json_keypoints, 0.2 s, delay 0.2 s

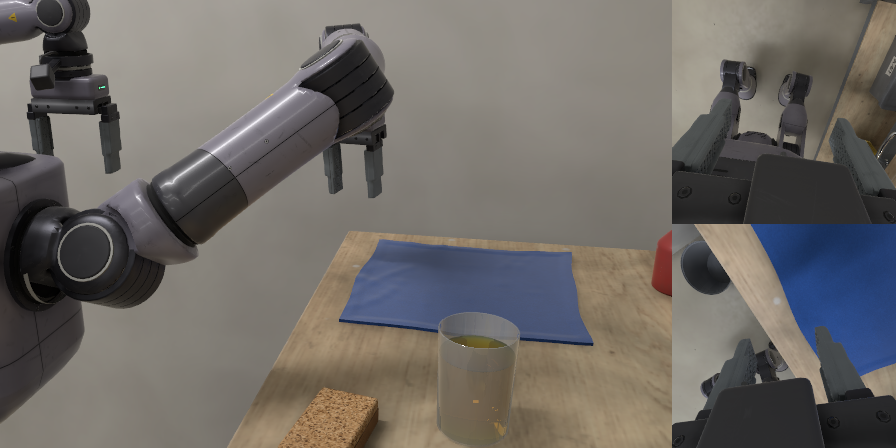R 463 -433 137, 7 -7 -100, -32 -95 4, 57. L 337 -51 187, 0 0 -100, 0 -100 0, 94. Camera -564 -612 426, 93 19 -32, 20 -98 0
{"right": {"points": [454.9, -425.2, 256.7, 475.3, -396.9, 135.6, 450.8, -469.8, 138.9]}, "left": {"points": [337.3, -51.5, 306.8, 337.4, -108.4, 186.8, 337.4, 5.6, 186.8]}}

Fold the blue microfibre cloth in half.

{"right": {"points": [526.4, -440.5, 219.1, 556.8, -433.7, 99.7, 524.0, -481.5, 102.7]}, "left": {"points": [337.7, -51.4, 306.6, 337.6, -108.4, 186.6, 337.6, 5.6, 186.6]}}
